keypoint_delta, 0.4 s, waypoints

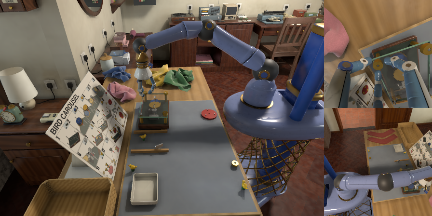R -108 549 916, 0 100 0, 61 0 -79, 34, tips 0 -25 147, 21 13 146, -21 13 147. Base. Camera 648, -2 58 81, 100 3 0

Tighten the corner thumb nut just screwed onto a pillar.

R501500500482500481514501520t500500500i501500500m500500500 B500500500
